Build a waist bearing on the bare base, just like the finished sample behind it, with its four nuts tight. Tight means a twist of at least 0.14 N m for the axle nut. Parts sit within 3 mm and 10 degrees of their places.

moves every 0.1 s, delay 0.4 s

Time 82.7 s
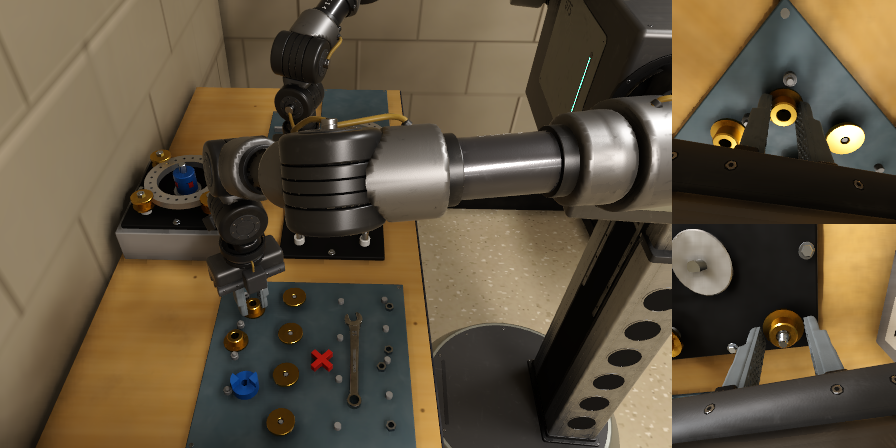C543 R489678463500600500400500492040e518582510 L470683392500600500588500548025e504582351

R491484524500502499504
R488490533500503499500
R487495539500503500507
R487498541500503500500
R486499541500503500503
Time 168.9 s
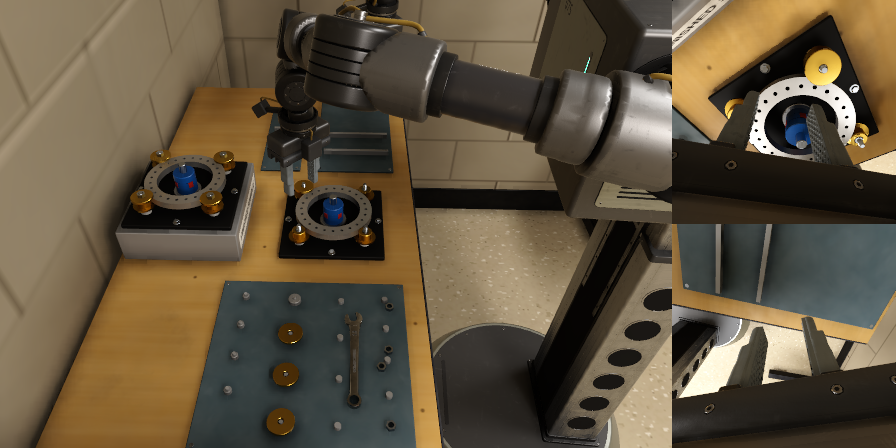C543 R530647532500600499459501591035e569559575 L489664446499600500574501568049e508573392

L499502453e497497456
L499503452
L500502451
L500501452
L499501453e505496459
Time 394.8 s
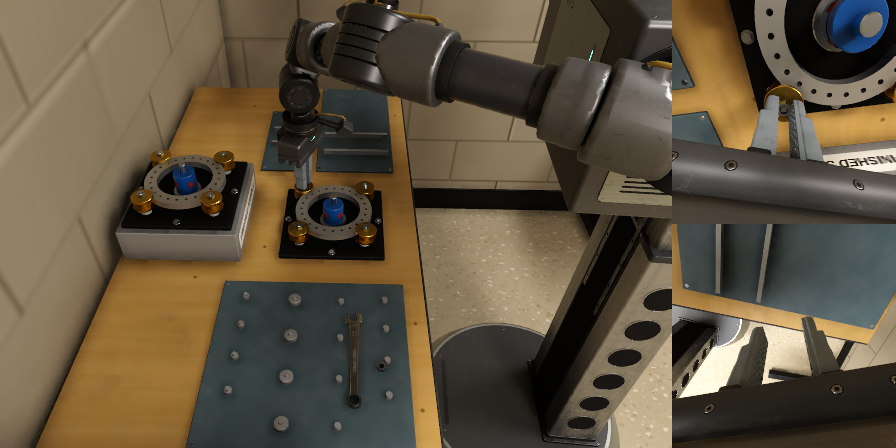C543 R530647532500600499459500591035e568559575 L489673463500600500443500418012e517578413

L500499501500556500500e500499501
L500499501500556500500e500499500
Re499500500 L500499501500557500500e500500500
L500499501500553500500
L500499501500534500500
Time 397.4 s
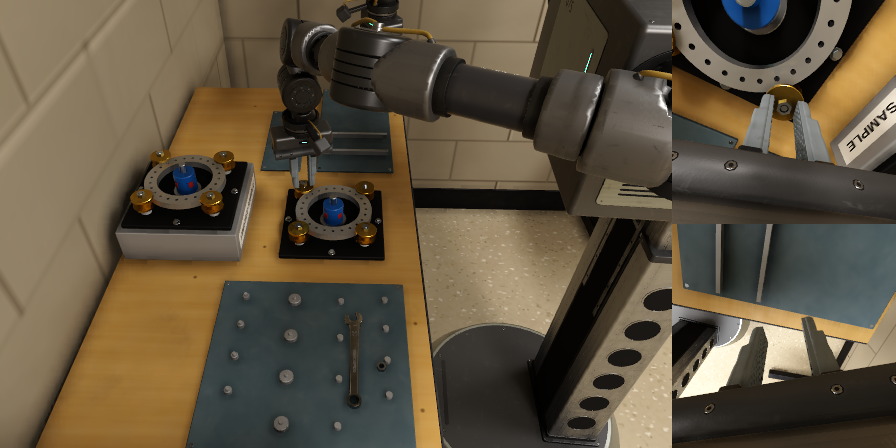C543 R530647532500600499459500591035e569559575 L489672463500600500410500456021e517584412

L500499500500444500500e500499500
Re499500500 L501501500500445500500e500500500
L500499500500444500500e500498500
L500499500500444500500e500499500
Re499500500 L501501499500444500500e500501500
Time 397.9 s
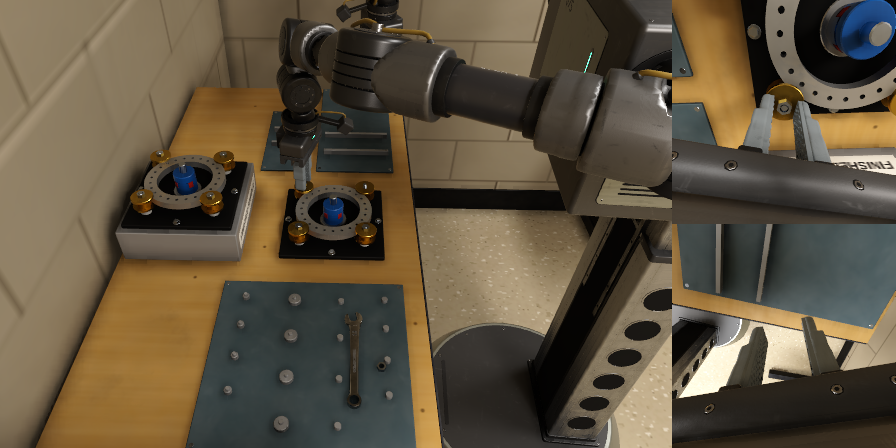C543 R530647532500600499459500591035e569560575 L489672463500600500490500400021e517584412

L500499500500444500500e500499500
Re498497500 L500500500500444500500e501500501
L501501500500444500500e501503500
L499498500501444500500e500499500
L500501499500444500500e500501500
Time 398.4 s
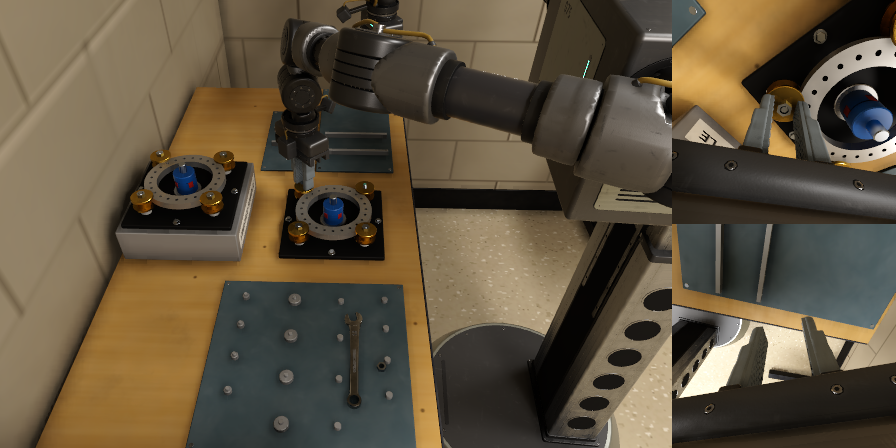C543 R530646532500600500459500591035e569559575 L489672463500600500579500438021e517583412

L499499499500444500500e500499500
L501501500500444500500e500501500
Re499497500 L500498500501444500500e500499499
L501501500500444500500e500501500
Re499498500 L500500499500456500500
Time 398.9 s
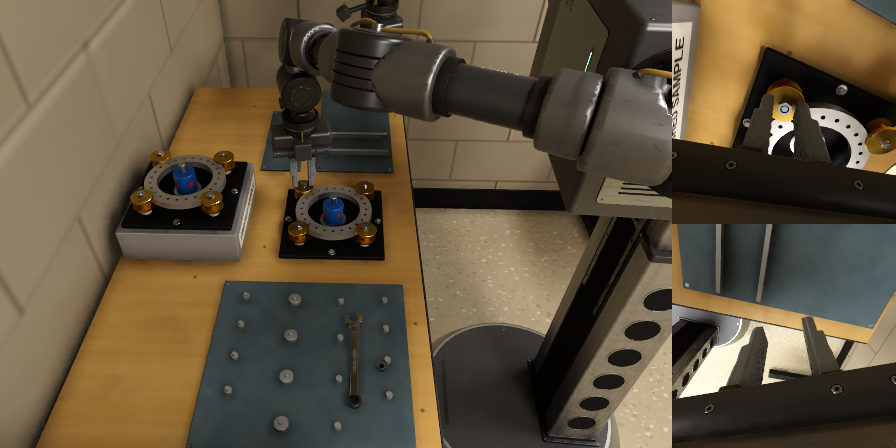C543 R530647532500600500459500591035e569560575 L489673463500600500594500533021e517584412

L501502500500477500500
hold
hold
hold
L500500499500500500479
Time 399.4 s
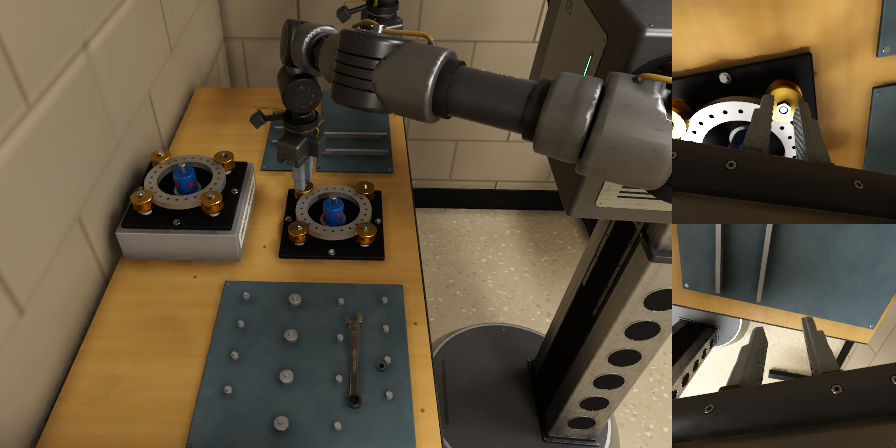C543 R530647532500600499459500591035e569559575 L489672463500600500534500594021e517584412

hold
hold
hold
hold
hold
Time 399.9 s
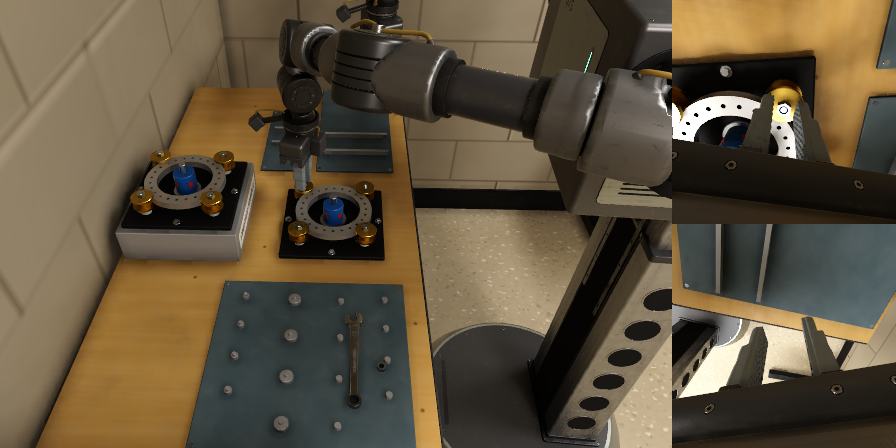C543 R530647532500600499459500591035e569559575 L489673463499600500532500595013e517584412

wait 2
L500500500500522500500
L500500500500545500500
L500500500500555500500
L500500500500556500500
L500499500500556500500
L500499500499556501500
L500499499499556501500e501495501
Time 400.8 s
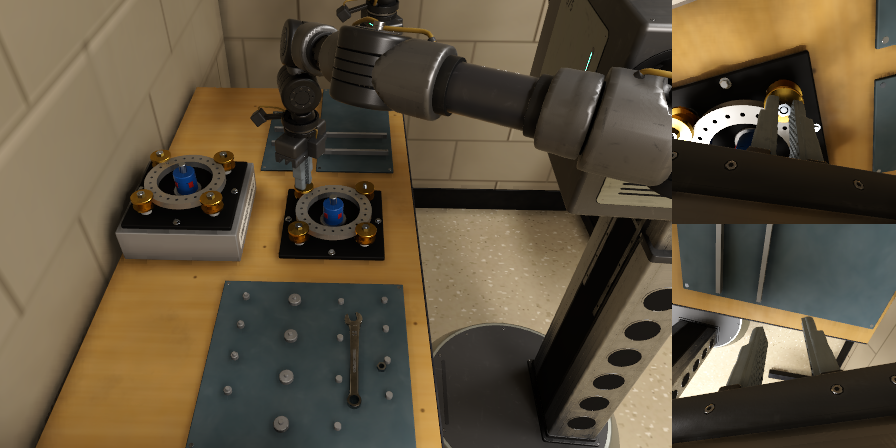C543 R530647532500600499459500591035e569559575 L489673463500600500567500574012e517582412

L500499499500556500500e500500500
L500499499500556500500e500501500
Re500500500 L500499499500556500500e500499501
L500499499500556501500e500500500
Re502504500 L500499500500556501500e499499499
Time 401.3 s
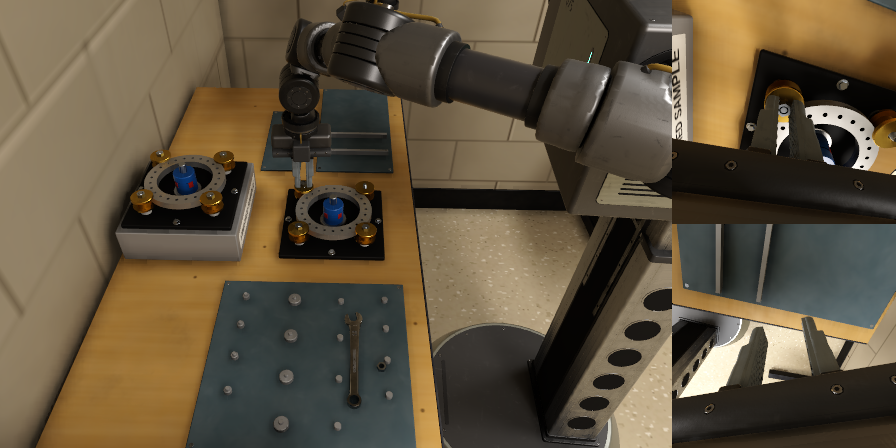C543 R530647532500600499459500591035e569559575 L489673463500600500599500483012e517578413

L499499500500556500500e500498500
L499499500500556500500e500499500
Re500498500 L499499500500556501500e500499500
L499499500500555501500e500500500
L499499500500556501500e500499500
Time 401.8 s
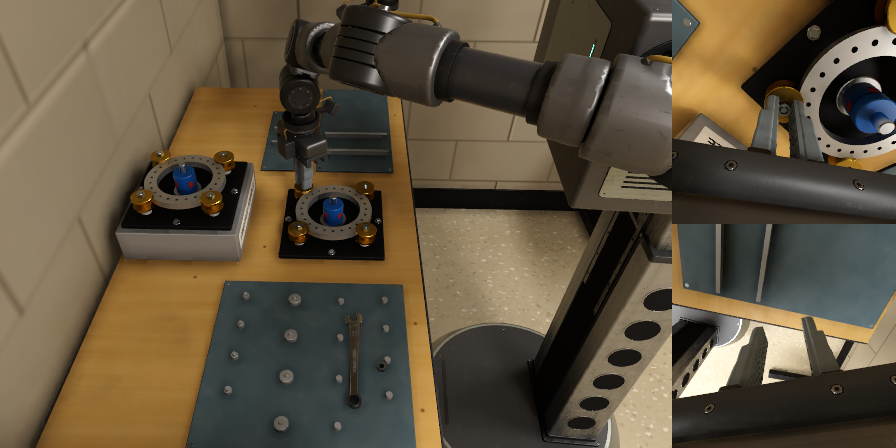C543 R530647532500600500459500591035e568559575 L489673463500600500539500408012e517578413

L499499500500556500500e500499500
L499499500500556500500e499500499
L499498500500557500500e500499499
L500499500500557501500e500499500
L500499500500556501500e500499500
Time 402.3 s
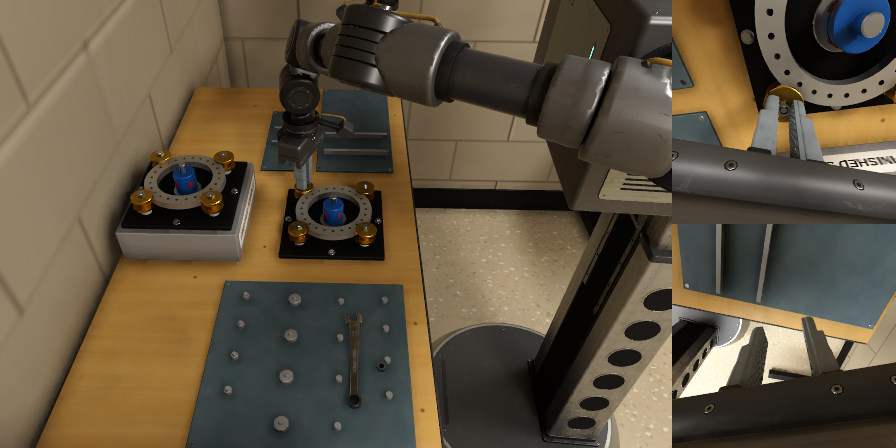C543 R530647532500600500459500591035e568559575 L489673463500600500443500418012e517578413

L500499500500556500500e500499500
L500499500500556500500e500500500
L500499501500556500500e500499500
L500499501500552500500
L500499500500534500500e501498501
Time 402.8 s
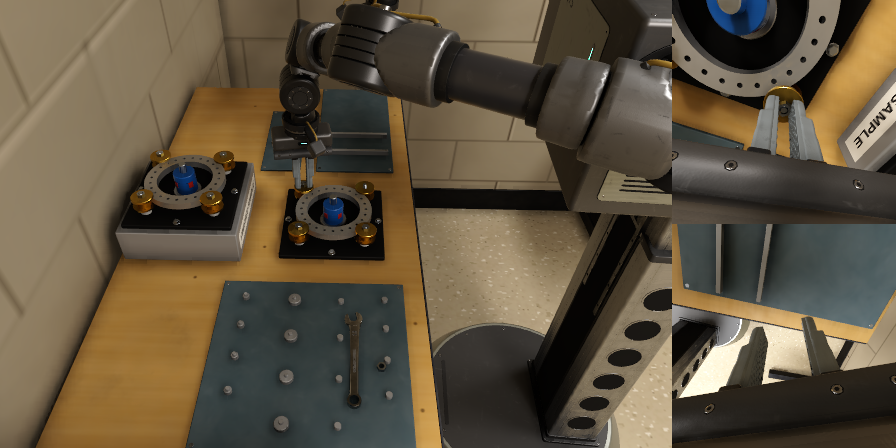C543 R530647532500600500459500591035e568559575 L489673463499600500400499504012e517578413

L500499500500514500500
hold
hold
hold
hold
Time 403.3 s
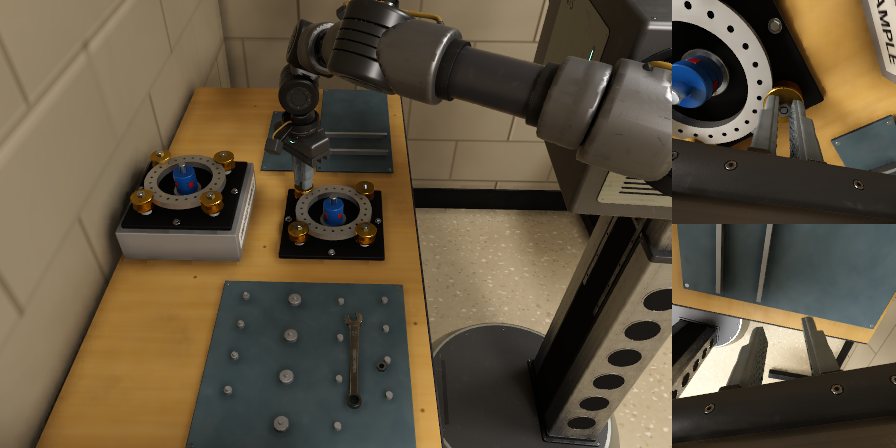C543 R530647532500600499459500591035e568558575 L489673463500600500434500575012e517577413

hold
L500498501
hold
hold
L500498501500500500514
L500498500500500500509
hold
L500498500
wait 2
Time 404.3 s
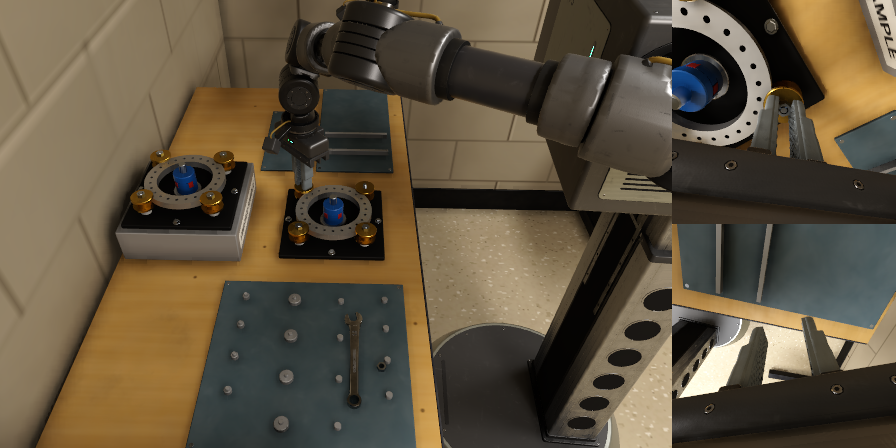C543 R530647532500600500459500591035e568558575 L489673463500600500434500575012e517578413

L500500500500488500500
L500500500500466500500
L500500500500450500500
L501500499500445500500
L500500500501444500500
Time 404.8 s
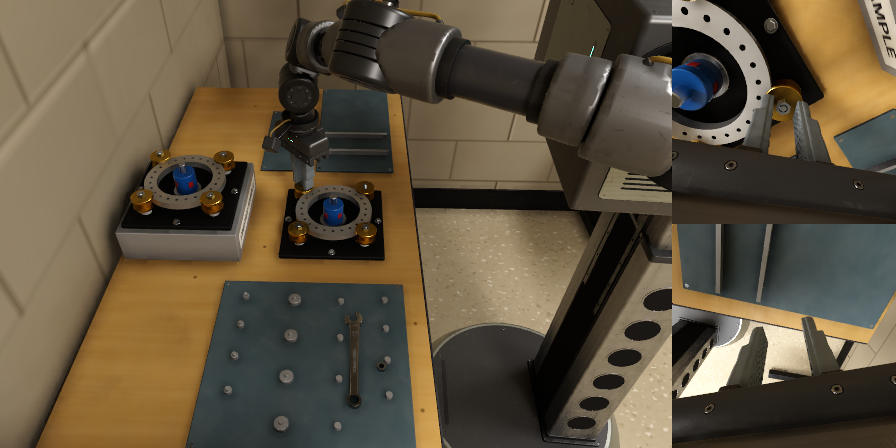C543 R530647532500600499459500591035e568558575 L489672463500600500430500572021e517578413

L500500500500444500500
L500500499500444500500e500504500
L501500500500444500500
L500499500500444501500e499498499
L500500500500444500500e500497500
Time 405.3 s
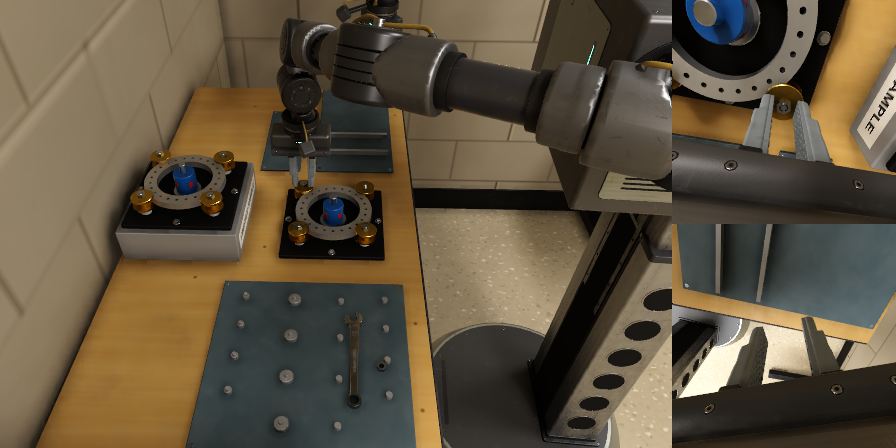C543 R530647532500600499459500591035e568558575 L489672463500600500401500484021e517584412

L500500499500445500500e500497500
L501500500500444500500e500500500
Re499498500 L500500500500444500500e500501500
L500500500501444500500e500502500
L499498499501444500500e500499500
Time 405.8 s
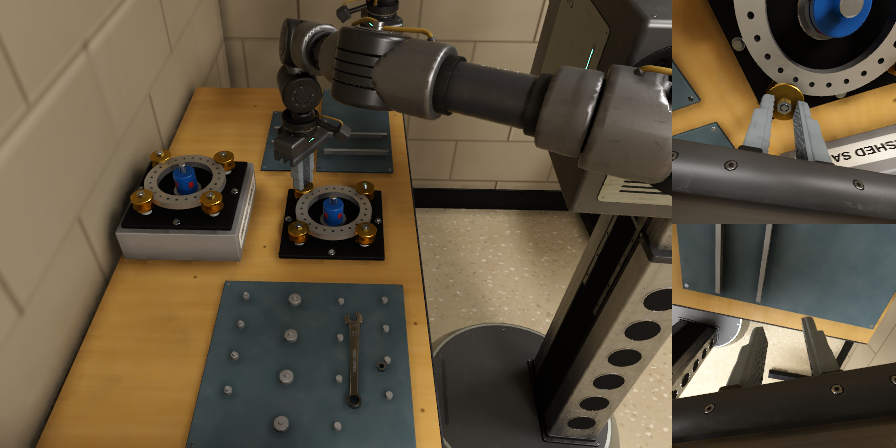C543 R530647532500600500459500591035e568559575 L489672463500600500460500408021e517583412

Re500502501 L501501499500444500500e500499500
L501501500500444500500e500499501
L501500500500444500500
L499498500500443500500e500500500
L500501499500444500500e500499500
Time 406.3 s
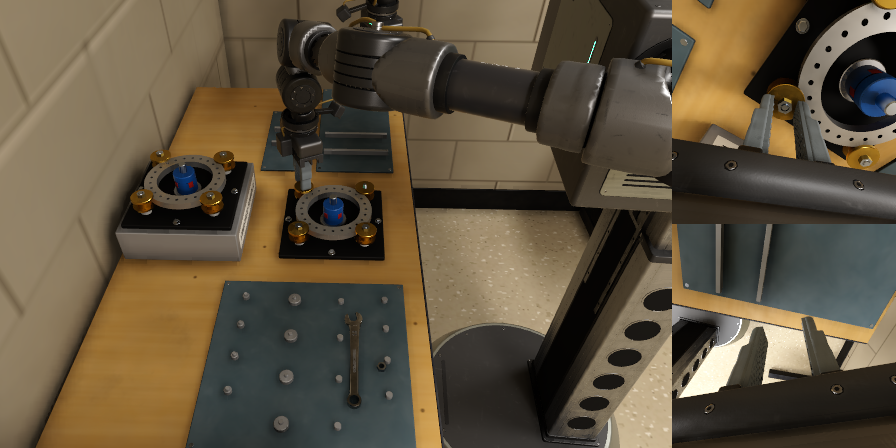C543 R530647532500600500459500591035e568558575 L489672463499600500556501417021e517583412

L500500499500444500500e500498500
L500498500501444500500e500498500
L500500500501444500500e501500500
L500501499501444500500e500501500
Re501503500 L500501500500444500500e500501500
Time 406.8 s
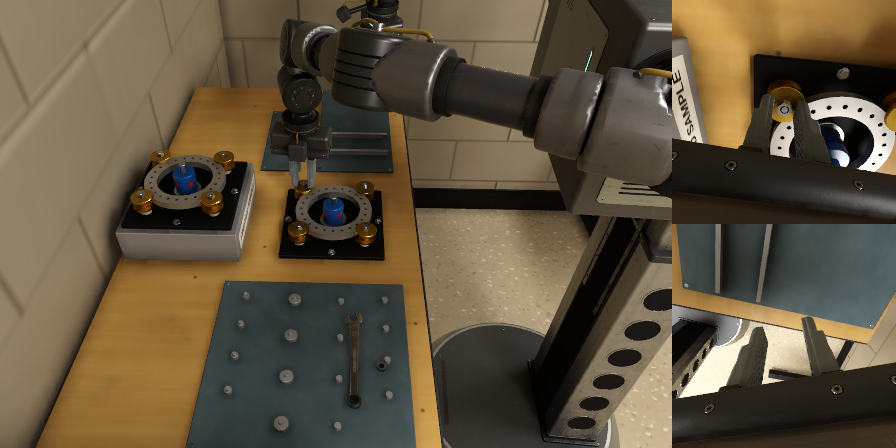C543 R530647532500600499459500591035e569559575 L489673463499600500600501503021e517584412

L500499500500443500500
L501500500500456500500
L500499500501478500500
hold
L500501499
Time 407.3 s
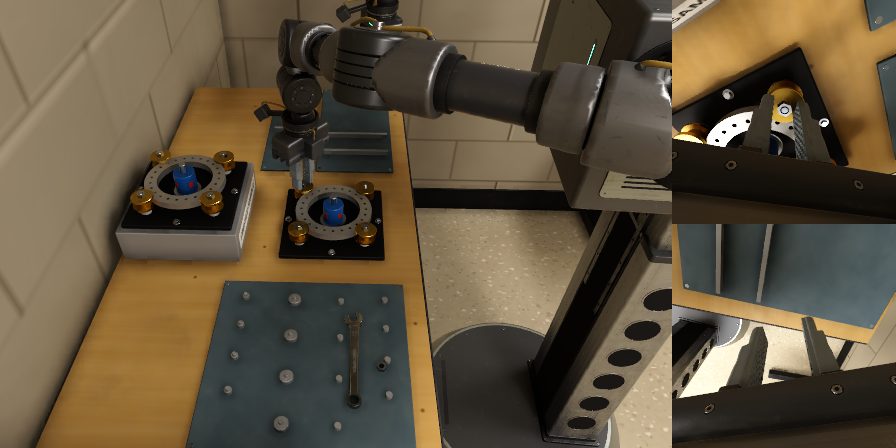C543 R530647532500600500459500591035e568559575 L489673463499600500550501587021e517585412

hold
L500500500500500500479
hold
hold
hold
